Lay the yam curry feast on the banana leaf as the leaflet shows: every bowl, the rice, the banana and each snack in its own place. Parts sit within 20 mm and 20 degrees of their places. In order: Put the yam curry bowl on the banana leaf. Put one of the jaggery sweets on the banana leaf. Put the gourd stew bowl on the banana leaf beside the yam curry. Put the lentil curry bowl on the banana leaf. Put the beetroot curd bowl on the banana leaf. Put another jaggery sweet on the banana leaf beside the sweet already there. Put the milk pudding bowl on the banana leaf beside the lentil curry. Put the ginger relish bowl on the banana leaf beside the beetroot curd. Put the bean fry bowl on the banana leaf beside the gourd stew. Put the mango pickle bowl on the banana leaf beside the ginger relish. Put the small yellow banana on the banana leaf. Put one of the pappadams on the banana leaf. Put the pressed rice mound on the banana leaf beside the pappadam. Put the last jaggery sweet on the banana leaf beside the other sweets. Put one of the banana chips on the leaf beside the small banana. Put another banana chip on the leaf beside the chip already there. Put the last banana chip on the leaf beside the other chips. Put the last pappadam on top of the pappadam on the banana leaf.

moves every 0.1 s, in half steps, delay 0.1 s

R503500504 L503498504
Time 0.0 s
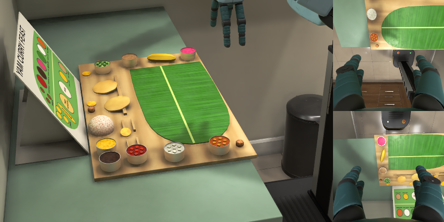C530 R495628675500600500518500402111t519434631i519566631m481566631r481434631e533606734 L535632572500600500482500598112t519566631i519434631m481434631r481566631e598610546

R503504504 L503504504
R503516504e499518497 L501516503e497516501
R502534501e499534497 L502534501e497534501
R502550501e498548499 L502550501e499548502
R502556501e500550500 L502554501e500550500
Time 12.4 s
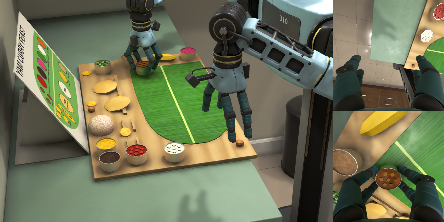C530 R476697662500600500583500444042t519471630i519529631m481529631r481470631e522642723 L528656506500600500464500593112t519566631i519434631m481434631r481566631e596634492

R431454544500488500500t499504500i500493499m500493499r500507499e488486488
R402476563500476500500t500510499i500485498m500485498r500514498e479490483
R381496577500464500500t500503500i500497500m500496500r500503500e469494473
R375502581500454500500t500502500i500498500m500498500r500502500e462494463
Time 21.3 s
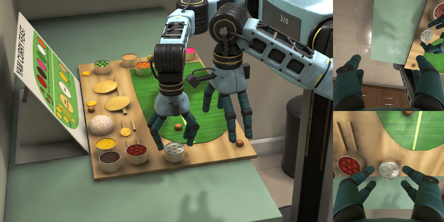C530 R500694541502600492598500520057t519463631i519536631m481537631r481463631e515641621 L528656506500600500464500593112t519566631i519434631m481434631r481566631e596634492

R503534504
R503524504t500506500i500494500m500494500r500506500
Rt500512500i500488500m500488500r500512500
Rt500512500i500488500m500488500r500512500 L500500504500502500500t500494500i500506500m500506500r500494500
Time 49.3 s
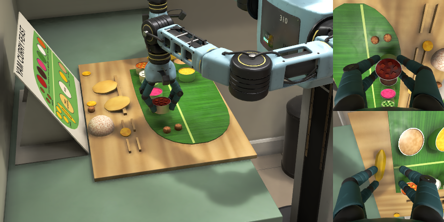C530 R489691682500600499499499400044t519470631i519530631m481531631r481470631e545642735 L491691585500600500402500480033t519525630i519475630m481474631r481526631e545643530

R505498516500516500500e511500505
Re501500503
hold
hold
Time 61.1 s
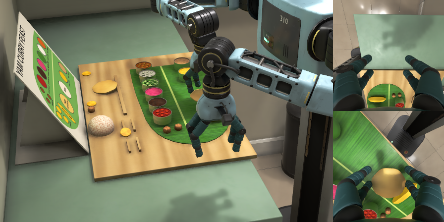C530 R525692606507599510583500444068t519457632i519541631m481546631r481455631e495643672 L523677512500600500402500480069t518543631i519457631m481457631r481542631e595640491

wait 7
R501514503
R501528503e500510504
R501540503e500514504
R501538503e500512504
R501532503
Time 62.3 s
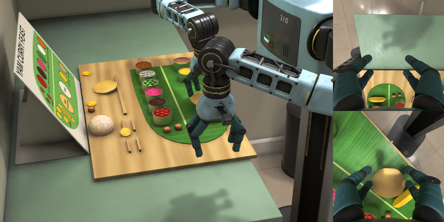C530 R525697606507599510583500444068t519457632i519541631m481546631r481455631e496645672 L523677512500600499402500480069t518543631i519457631m481457631r481542631e595640491

R502520501
R501512503t500498500i500502500m500498501r500503501
R501508503t500494500i500507500m500502501r500497501
R501502503t500492499i500510499m500505500r500494500
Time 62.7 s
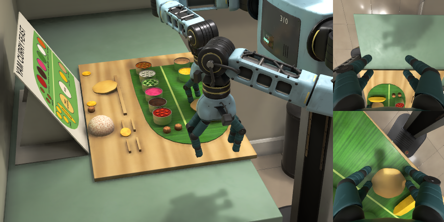C530 R525701606507599510583500444070t519456632i519542631m481547631r481455631e496647672 L523677512500600500402500480069t518543631i519457631m481457631r481542631e595640491

R502496501i500509500m500505500r500493500
R502482501t500496500m500506500
R499464502m500503500r500497500
R489442499r500499500
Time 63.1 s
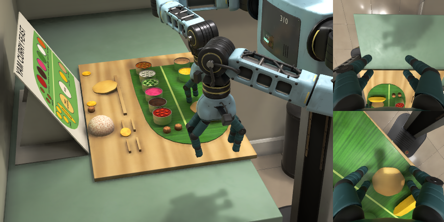C530 R525700606507599510583500444087t519448631i519551631m481552631r481448631e496646672 L523677512500600500402500480069t518543631i519457631m481457631r481542631e595640491

R472428493t500505500i500495500m500496500r500504500
R436442477497504501500t500504500i500496500
R402470464496512503500t500504500i500496500r500504500
R376492456496520504500t500501500e500490487
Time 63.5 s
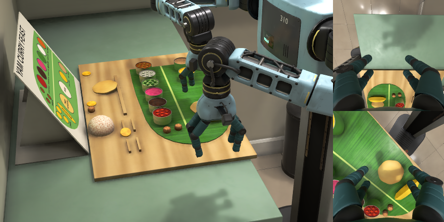C530 R518689603507599509582500443081t519451631i519549631m481550631r481451631e495642672 L523677512500600499402499480069t518543631i519457631m481457631r481542631e595640491

R367502454492524507500t500503500i500494500m500495500r500505500
R365502453491526509500t500501500i500498500m500498500r500502500
R365504453490528511500t500504500i500495500m500495500r500505500
R367504454490528511500t499500500i500502500m500500499r500499500
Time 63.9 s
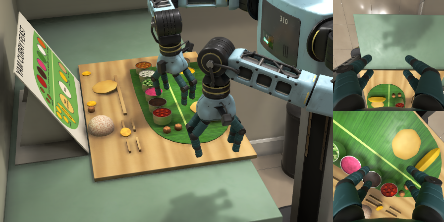C530 R495689595505600505574499432076t519453631i519545631m481547631r481454631e495641668 L523677512500600499402499480069t518543631i519457631m481457631r481542631e595640491

R365504453492528512500i500502500m500501500
R365504453492528512500t500498500e508494435
R367504454492530512500m500501500e513490424
R373502455491530513500
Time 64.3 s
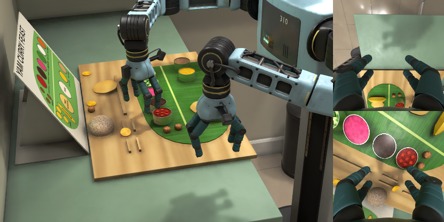C530 R472690586502600500561499421077t518453631i519546631m481547631r481453631e497640657 L523677512500600499402499480069t518543631i519457631m481457631r481542631e595640491

R385502458493528514500
R407502467494524513500
R431504477496520512500
R461502489
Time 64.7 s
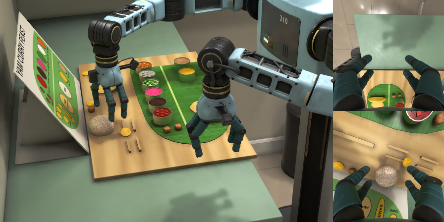C530 R453690579497600497548499412077t519453631i519547631m481547631r481453631e502640640 L523677512500600499402500480069t518543631i519457631m481457631r481542631e595640491

R482500496498506508500
hold
R501500503
hold
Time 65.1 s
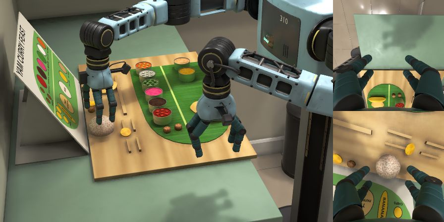C530 R449691577493600496545500410077t519453631i519547631m481547631r481453631e503640638 L523677512500600499402499480069t518543631i519457631m481457631r481542631e595640491

hold
R504518504
R504538506
R504552506
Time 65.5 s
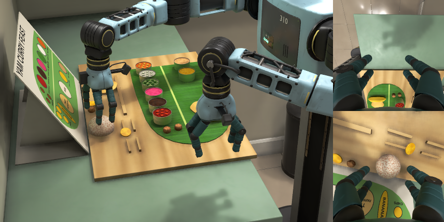C530 R449691577493600496544500410077t519453631i519547631m481547631r481453631e503640638 L523677512500600500402500480069t518543631i519457631m481457631r481542631e595640491

R504552506
R504540506
R503528504t500505500i500495500m500494500r500505500
R503516504t500511500i500489500m500488500r500512500
